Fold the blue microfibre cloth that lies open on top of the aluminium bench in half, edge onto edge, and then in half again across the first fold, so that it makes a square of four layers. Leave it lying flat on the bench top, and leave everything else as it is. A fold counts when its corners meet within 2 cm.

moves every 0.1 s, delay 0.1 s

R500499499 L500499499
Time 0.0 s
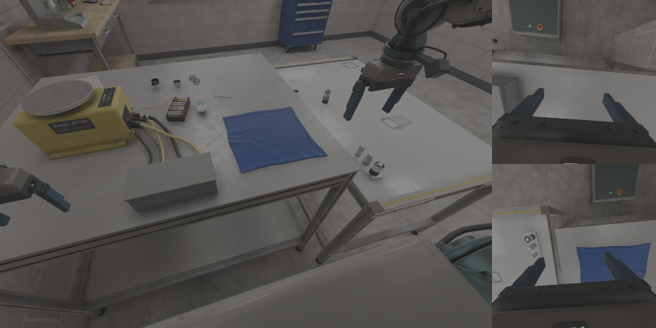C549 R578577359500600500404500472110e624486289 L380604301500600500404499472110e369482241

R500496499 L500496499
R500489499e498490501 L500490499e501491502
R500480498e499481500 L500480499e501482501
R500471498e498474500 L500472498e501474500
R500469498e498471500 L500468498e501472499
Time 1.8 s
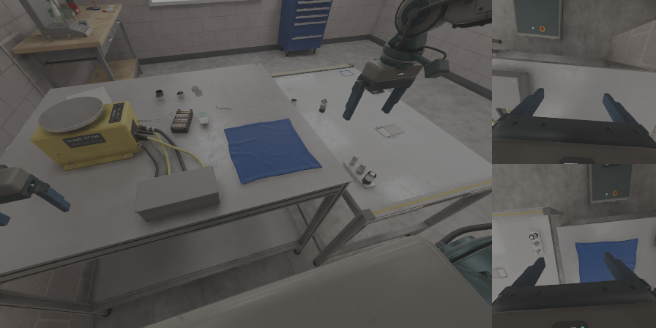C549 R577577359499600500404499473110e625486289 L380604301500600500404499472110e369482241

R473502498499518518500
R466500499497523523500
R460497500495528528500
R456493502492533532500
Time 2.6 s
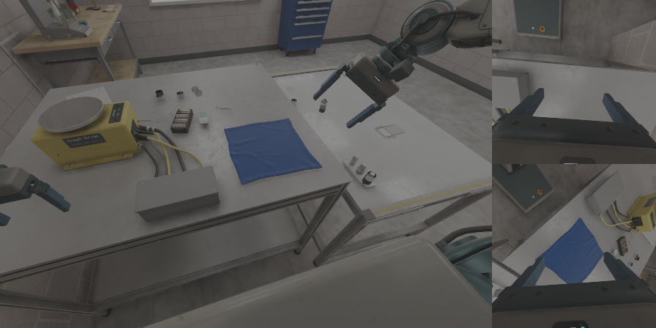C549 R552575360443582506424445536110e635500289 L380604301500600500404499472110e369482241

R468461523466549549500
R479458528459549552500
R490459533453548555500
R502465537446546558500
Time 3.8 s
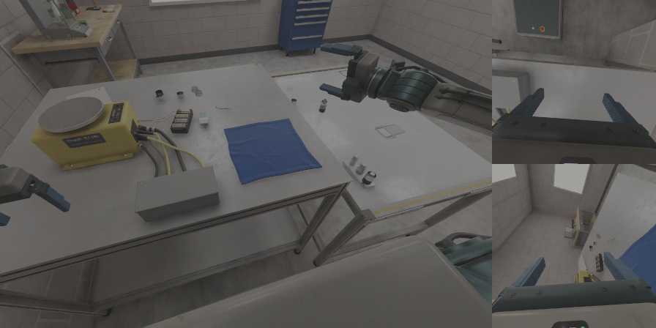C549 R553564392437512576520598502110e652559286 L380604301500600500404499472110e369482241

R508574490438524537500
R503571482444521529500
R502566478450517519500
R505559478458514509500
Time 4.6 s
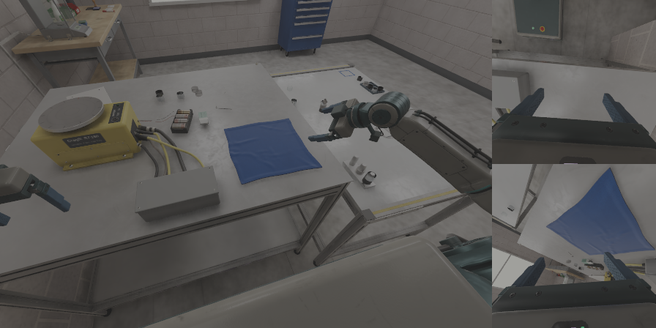C549 R560609385453569555451532419110e642594288 L380604301500600500404499472110e369482241

R513531481479503493500
R511526481481502493500
R509522482483501494500
R507517483485501495500
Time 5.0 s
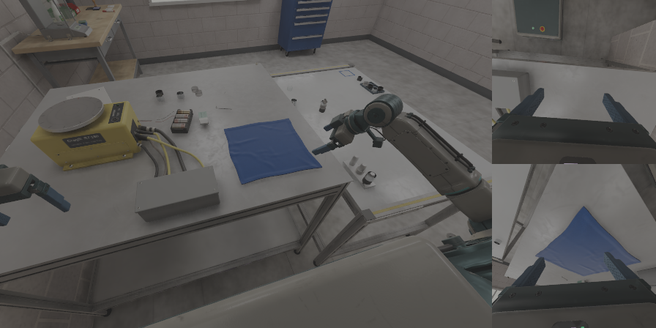C549 R565621379461585537450514415110e637603289 L380604301499600500404499472110e369481241

R506514485487501496500
R504510487490500496500
R503506490493500497500
R502503493495500498500
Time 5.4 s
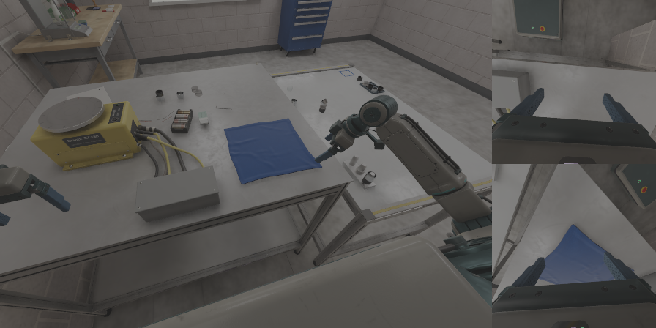C549 R567626374466591523449503414110e633608291 L380604301499600500404499472110e369481240

hold
hold
hold
hold
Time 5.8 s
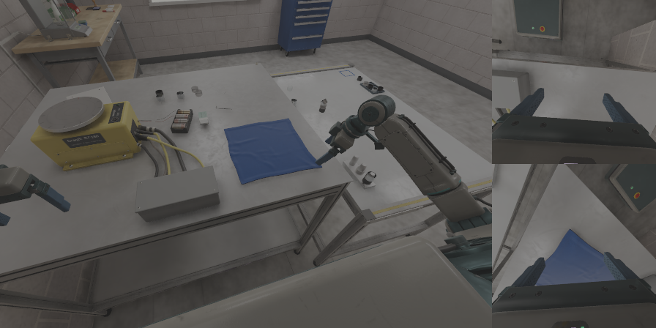C549 R568627373468593519449500414110e631609292 L380604301500600500404499472110e369482240

hold
R500498498
hold
R501498497
R501498498
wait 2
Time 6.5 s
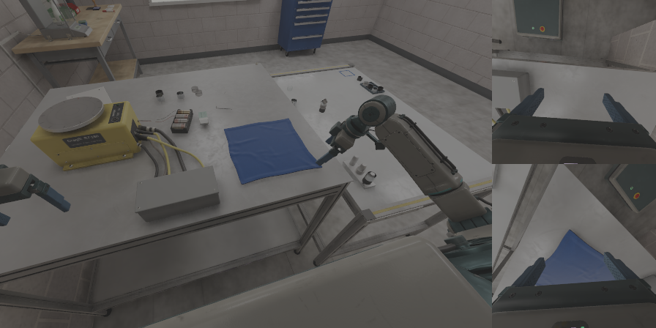C549 R568627372468593519449500414110e632608291 L380604301500600500404499472110e369482240

R491509501500500500467
R482521503500499500460
R476530505500499500460
R476532506501499500460
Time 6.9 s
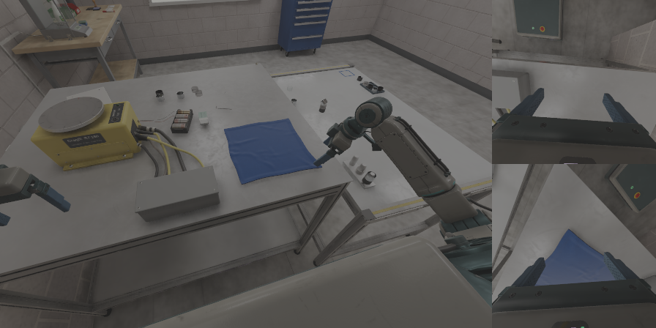C549 R565630373468593518450500414110e628613292 L380604301499600500404499472110e369482241

R482529504501500500460
R489525502500500500460
R495522500500500500478
R499519499
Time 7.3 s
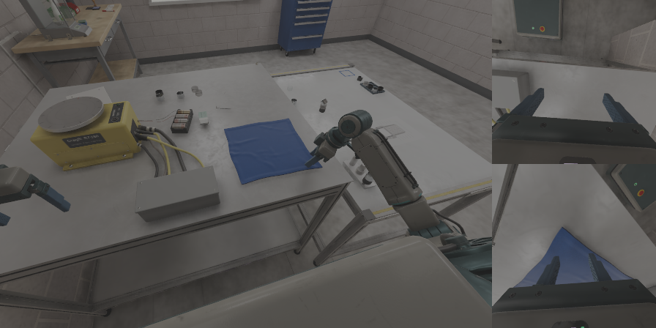C549 R559641375467593519450500413042e617625291 L380604301500600500404499472110e369481240

R500513499
hold
R500501499
hold
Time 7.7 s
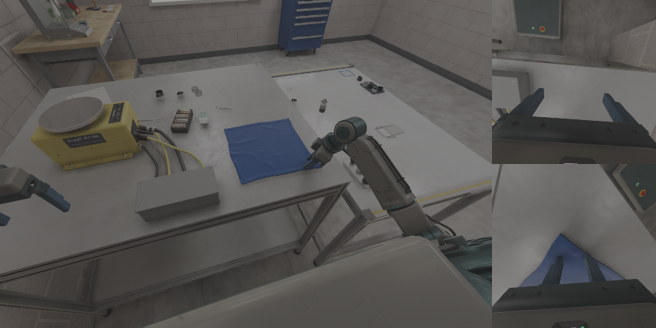C549 R558646375467593519450500413040e614628290 L380604301500600500404499472110e369482241

hold
R500501499500500500492
hold
hold
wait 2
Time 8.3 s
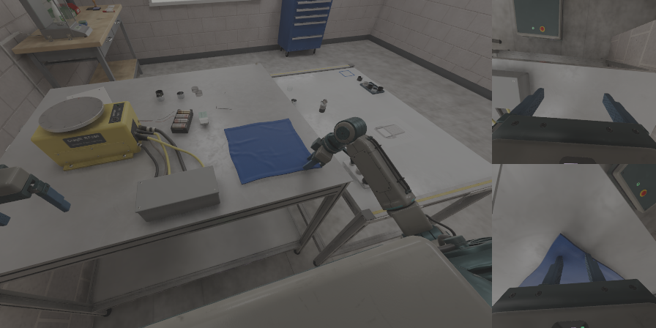C549 R558646375468593519450500413039e614628290 L380604301500600500404500472110e369482241

hold
R500501499500500500497
hold
R501501499500500500494
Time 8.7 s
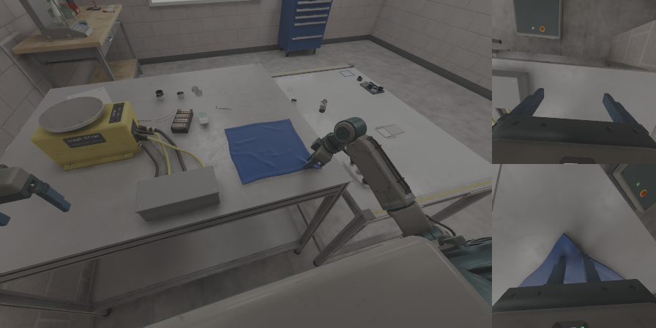C549 R558646375468593519450501413030e614628290 L380604301500600500404500472110e369482241

hold
R501501499499500500492
hold
hold
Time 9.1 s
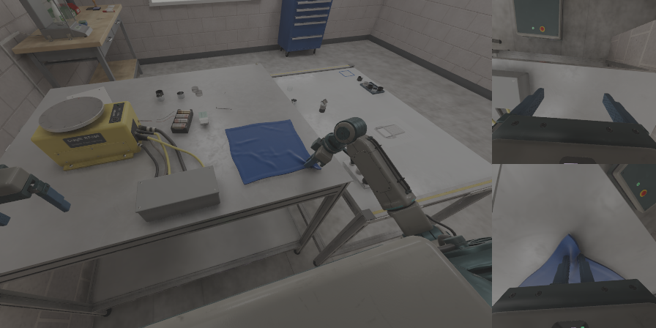C549 R558646375468593519450500413016e615628290 L380604301500600500404500472110e369482241

hold
R500501499500500500493
hold
R500501499500500500497
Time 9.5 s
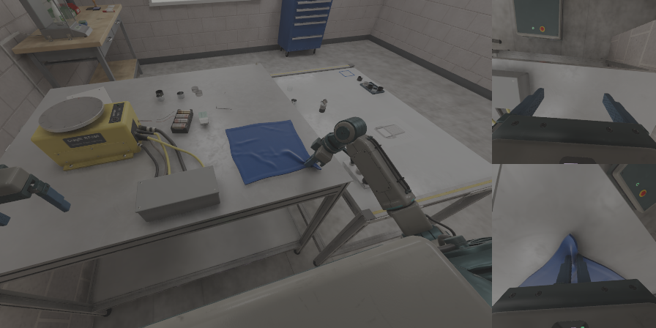C549 R558646375468593519450500413009e614628290 L380604301500600500404500472110e369482241

hold
hold
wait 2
R501501499500500501490
hold
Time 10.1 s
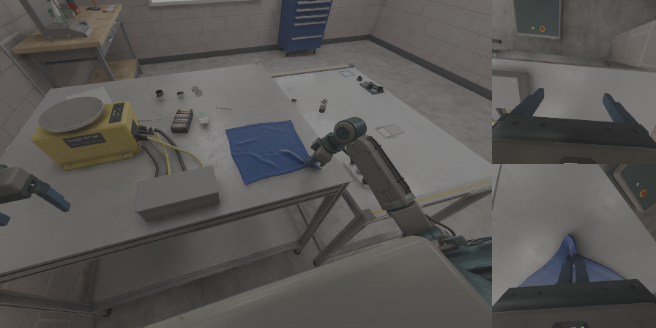C549 R558646375468593519450500413005e614628290 L380604301500600500404500472110e369482241

hold
hold
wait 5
R501486501500498499500
R502470502500495499500
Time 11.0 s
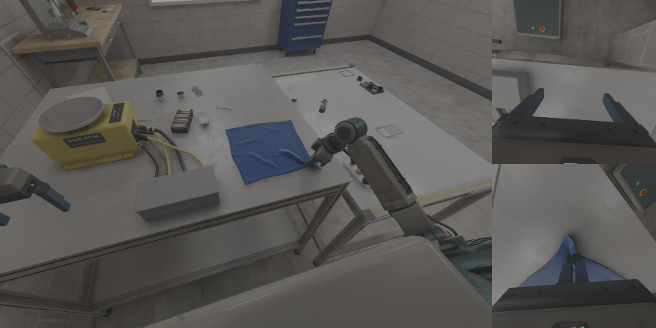C549 R558646375467592519450500413005e615627289 L380604301500600500404500472110e369482241

R501458507502490498500
R500456512504487497500
R498459518506484495500
R496463522508482494500
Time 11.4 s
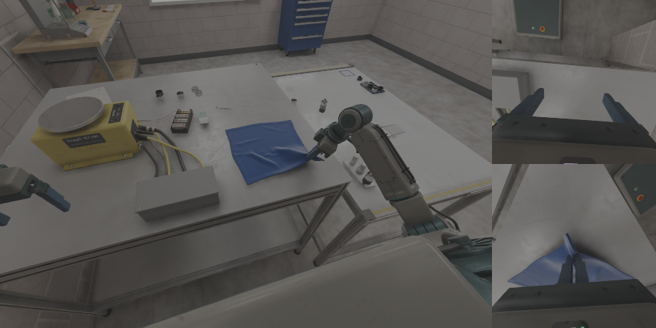C549 R559637376467593518457502410004e615624296 L380604301499600500404499472110e369481240

R494467526509481493500
R494471528509481492500
R494476529510482491500
R494480528511484490500
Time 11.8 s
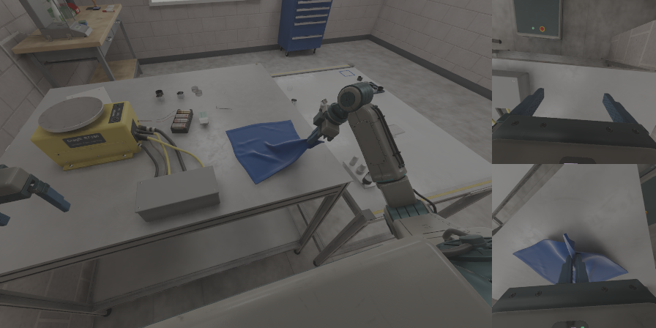C549 R557623386470593520480514403004e606623308 L380604301499600500404499472110e369481240

R494484527512484490500
R494487527512485489500
R494489528512484489500
R494492529511485489500
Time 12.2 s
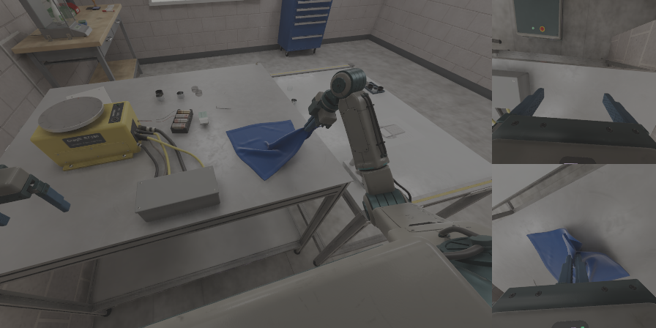C549 R555618396477594526502527404004e595623316 L380604300500600500404499472110e369481240

R494496529509485488500
R494499528506485487500
R494502527502485486500
R495505526499485485500
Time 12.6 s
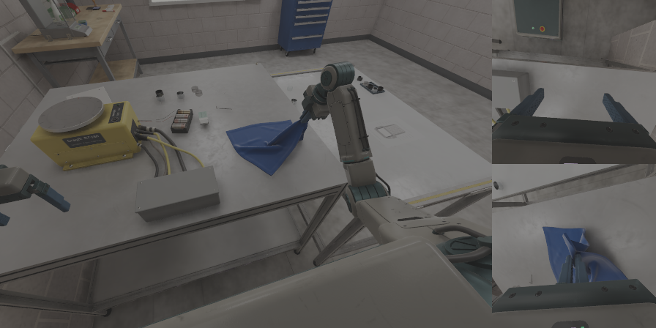C549 R553616406484593533523536410004e584623322 L380604300499600500404499472110e369481240

R495507526498485484500
R495508525498485484500
R495507521498488487500
R496506515499491490500
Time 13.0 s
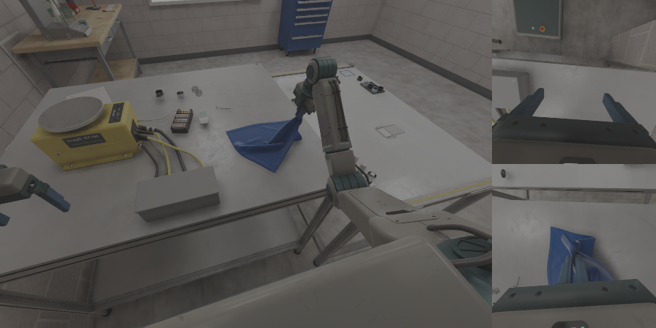C549 R551618414494595529542529414004e571620328 L380604300500600500404499472110e369481240

R498503508500495494500
R500500503500497497500
hold
hold
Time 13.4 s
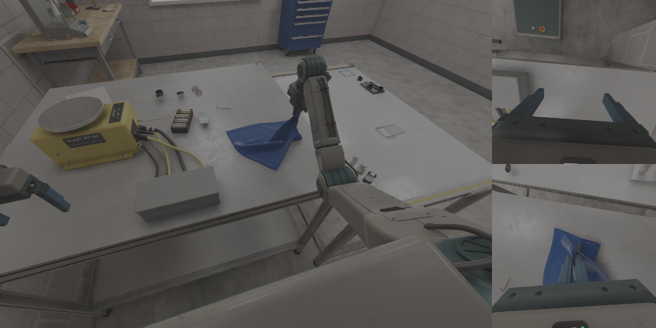C549 R550621420502596528554523419004e565618331 L380604300500600500404500472110e369481240

hold
R502495491503502503500
R504490482506505507500
R507486472508507512500
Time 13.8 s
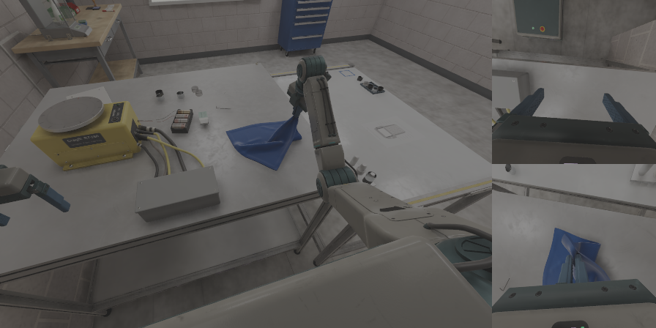C549 R550620419501596528554523419004e566618330 L380604300500600500404500472110e369482240

R508485466509508515500
R508489463506510515500
R508495461502511515500
R507503462497513515500
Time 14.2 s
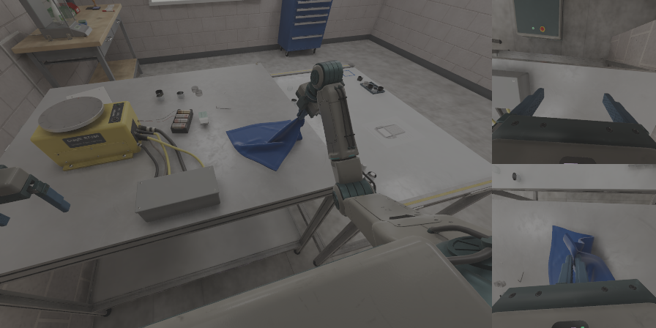C549 R552616409491592538541538417004e579624323 L380604300500600500404500472110e369482240

R507509463493514515500
R507514466490514513500
R507516470488514511500
R505516477488512508500
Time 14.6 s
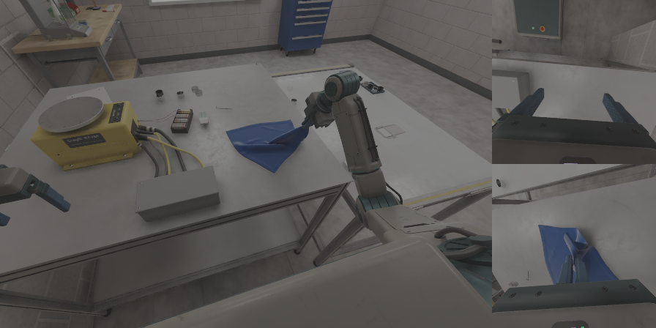C549 R554619397481592535521539410004e593626314 L380604301500600500404500472110e369482240

R503514484490509505500
R502509491493506503500
hold
hold
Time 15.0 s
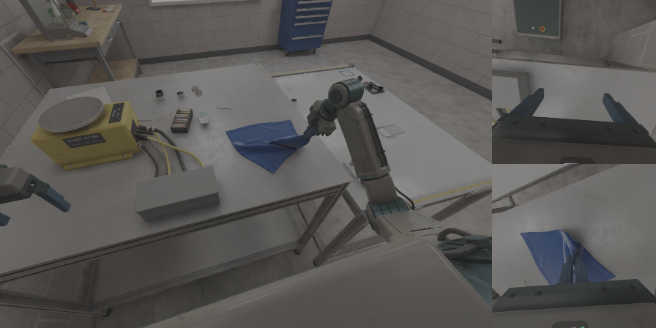C549 R555624391478594527508529405004e598626310 L380604301500600500404499472110e369481240

hold
hold
R498494507502496498500
R496489516505493495500
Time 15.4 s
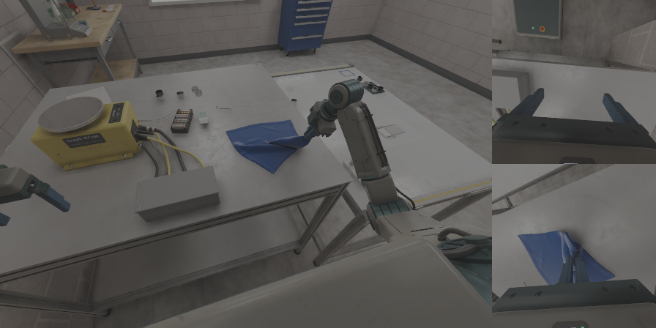C549 R556624391478594526507528404004e598626310 L380604301500600500404499472110e369481240

R494486523508489492500
R493486527509487490500
R493490528509486489500
R493493528508486488500
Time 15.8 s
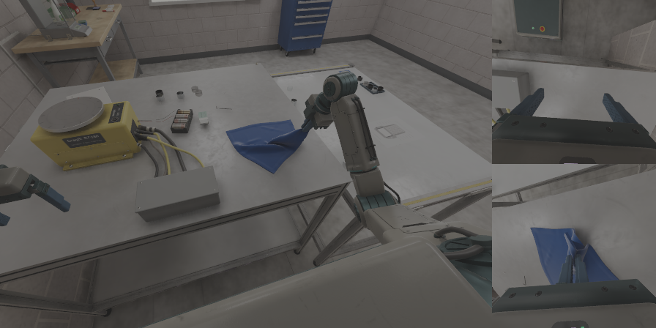C549 R554620399482593531522534409004e591626315 L380604301500600500404499472110e369481240

R495498527506486487500
R495501525503486486500
R495504524501486486500
R494505523500486486500
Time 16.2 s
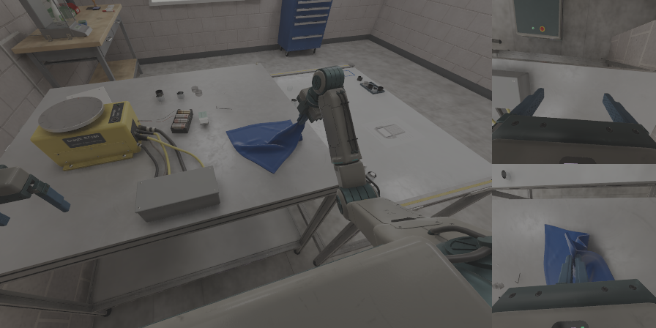C549 R552620408491594534542535416004e579625321 L380604300499600500404499472110e369481240

R495504519499488488500
R497503515499491490500
R499501508500495494500
hold
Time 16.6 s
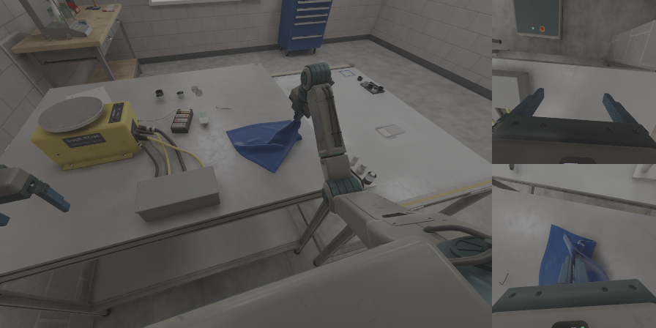C549 R550622415500595532557527422004e570623326 L380604300500600500404500472110e369481240

hold
hold
hold
R500499500500499500500
hold
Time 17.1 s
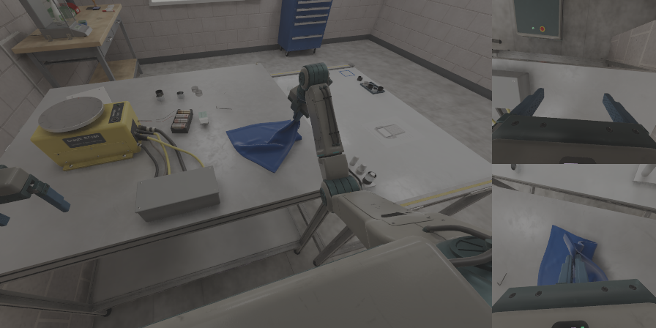C549 R550622415500595533558526423004e568623326 L380604300500600500404500472110e369482240

hold
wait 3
R502498499
hold
hold
